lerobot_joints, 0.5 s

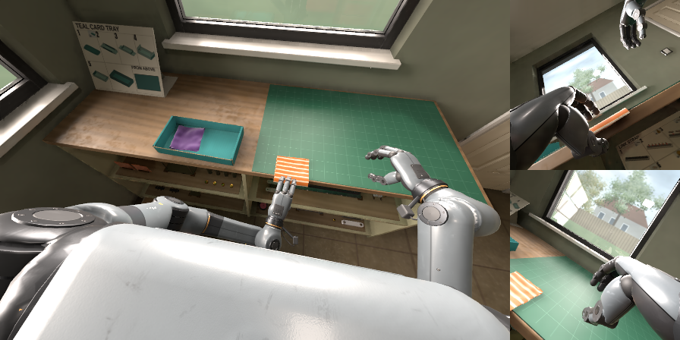R joints -30 21 13 143 49 -50 -10, 446 -299 971, 45 26 -85, 85 16 50, 41, tips 17 18 123, 26 76 125, 6 76 125, -15 76 121. L joints 24 16 -97 68 -82 -90 135, 413 -77 801, 90 -20 -38, -39 0 -92, 47, tips 17 -15 124, 26 -78 125, 6 -78 125, -15 -78 121. Torso joints 683. Base. Head 10 60. Camera 116 11 1421, 49 9 -87, 17 -98 0
{"right_j1.pos": -29.8, "right_j2.pos": 20.7, "right_j3.pos": 12.9, "right_j4.pos": 143.2, "right_j5.pos": 49.1, "right_j6.pos": -49.7, "right_j7.pos": -10.3, "right_grip.pos": 43, "right_thumb_x.pos": 16.6, "right_thumb_y.pos": 17.7, "right_thumb_z.pos": 123.4, "right_index_x.pos": 26.2, "right_index_y.pos": 75.7, "right_index_z.pos": 124.7, "right_middle_x.pos": 5.6, "right_middle_y.pos": 75.6, "right_middle_z.pos": 124.8, "right_ring_x.pos": -15.2, "right_ring_y.pos": 75.7, "right_ring_z.pos": 120.9, "left_j1.pos": 24.2, "left_j2.pos": 15.7, "left_j3.pos": -96.9, "left_j4.pos": 68.5, "left_j5.pos": -81.9, "left_j6.pos": -89.7, "left_j7.pos": 134.5, "left_grip.pos": 49, "left_thumb_x.pos": 16.9, "left_thumb_y.pos": -15.2, "left_thumb_z.pos": 123.5, "left_index_x.pos": 26.4, "left_index_y.pos": -78.3, "left_index_z.pos": 125.1, "left_middle_x.pos": 5.6, "left_middle_y.pos": -78.4, "left_middle_z.pos": 124.6, "left_ring_x.pos": -15.4, "left_ring_y.pos": -78.5, "left_ring_z.pos": 120.7, "t1.pos": 682.8, "forward.pos": 0.0, "left.pos": 0.0, "turn_left.pos": 0.0, "pan.pos": 10.0, "tilt.pos": 60.1}

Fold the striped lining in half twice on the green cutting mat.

{"right_j1.pos": -29.8, "right_j2.pos": 20.7, "right_j3.pos": 12.8, "right_j4.pos": 143.2, "right_j5.pos": 49.1, "right_j6.pos": -49.7, "right_j7.pos": -10.3, "right_grip.pos": 43, "right_thumb_x.pos": 16.7, "right_thumb_y.pos": 18.1, "right_thumb_z.pos": 123.4, "right_index_x.pos": 26.1, "right_index_y.pos": 75.9, "right_index_z.pos": 124.7, "right_middle_x.pos": 5.6, "right_middle_y.pos": 75.1, "right_middle_z.pos": 124.8, "right_ring_x.pos": -14.8, "right_ring_y.pos": 75.3, "right_ring_z.pos": 120.9, "left_j1.pos": 25.0, "left_j2.pos": 15.4, "left_j3.pos": -96.2, "left_j4.pos": 67.0, "left_j5.pos": -81.4, "left_j6.pos": -88.5, "left_j7.pos": 135.5, "left_grip.pos": 49, "left_thumb_x.pos": 16.9, "left_thumb_y.pos": -14.9, "left_thumb_z.pos": 123.5, "left_index_x.pos": 26.5, "left_index_y.pos": -78.5, "left_index_z.pos": 125.1, "left_middle_x.pos": 5.6, "left_middle_y.pos": -78.5, "left_middle_z.pos": 124.5, "left_ring_x.pos": -15.6, "left_ring_y.pos": -79.1, "left_ring_z.pos": 120.6, "t1.pos": 682.8, "forward.pos": 0.0, "left.pos": 0.0, "turn_left.pos": 0.0, "pan.pos": 9.9, "tilt.pos": 60.0}
